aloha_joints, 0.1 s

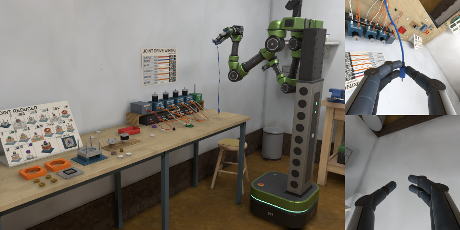R joints 23 3 138 -46 -80 -97, 492 -492 1171, 69 -41 -59, 34 91 -24, 25, tips 0 -21 145, 12 20 146, -12 20 146. L joints 8 44 141 -86 -95 -141, 426 478 1438, 41 75 -53, -57 66 49, 6, tips 0 13 144, 12 -9 146, -12 -11 146. Torso joints 678. Base. Camera -916 2406 1443, 66 -72 -24, -74 -68 0
[0.141, 0.773, 2.461, -1.497, -1.666, -2.459, 0.05, 0.000, 0.013, 0.144, 0.012, -0.009, 0.146, -0.012, -0.011, 0.146, 0.398, 0.047, 2.405, -0.803, -1.399, -1.697, 0.19, 0.000, -0.021, 0.145, 0.012, 0.020, 0.146, -0.012, 0.020, 0.146, 0.678, 0.000, 0.000, 0.000]

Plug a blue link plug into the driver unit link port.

[0.141, 0.773, 2.461, -1.496, -1.666, -2.459, 0.00, 0.000, 0.001, 0.139, 0.012, 0.001, 0.142, -0.012, 0.000, 0.142, 0.398, 0.047, 2.405, -0.804, -1.399, -1.697, 0.19, 0.000, -0.021, 0.145, 0.012, 0.020, 0.147, -0.012, 0.020, 0.146, 0.678, 0.000, 0.000, 0.000]
